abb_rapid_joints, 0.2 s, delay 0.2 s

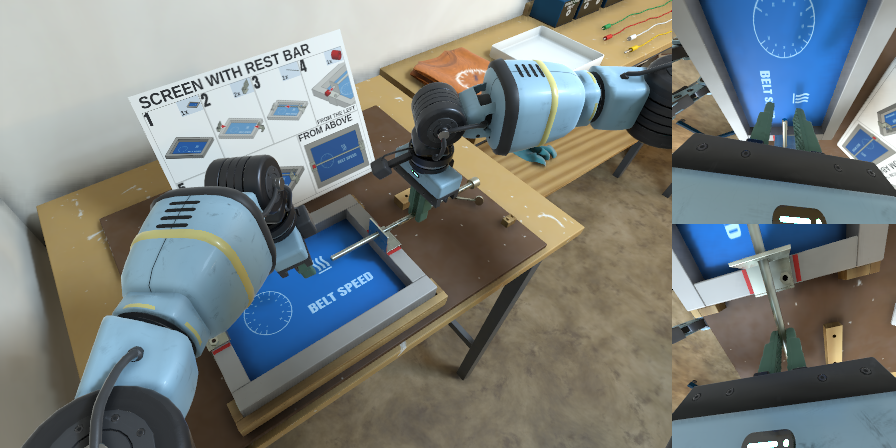R joints 106 13 -96 71 -89 83 -31, 557 -54 958, 0 0 -100, 100 -1 0, 9. L joints 113 38 -102 83 -72 70 117, 558 182 989, 0 -29 -96, 97 -24 7, 28. Torso joints 471. Base. Camera 209 339 1532, 54 -34 -77, -55 -84 -2
T_ROB_R: MoveAbsJ [106.4,13.0,-95.9,71.1,-89.3,83.4,-31.3], vmax, fine, tool0;
T_ROB_R: g_MoveTo 8.9;
T_ROB_L: MoveAbsJ [112.9,38.0,-102.0,82.9,-71.9,70.1,116.6], vmax, fine, tool0;
T_ROB_L: g_MoveTo 27.9;
Set_torso [471.4];
Set_base [0.0,0.0,0.0];

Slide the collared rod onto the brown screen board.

T_ROB_R: MoveAbsJ [106.4,17.0,-96.0,74.4,-89.5,83.3,-32.0], vmax, fine, tool0;
T_ROB_R: g_MoveTo 0.1;
T_ROB_L: MoveAbsJ [114.1,39.8,-101.6,82.6,-74.0,74.9,100.1], vmax, fine, tool0;
Set_base [0.0,-0.1,0.0];
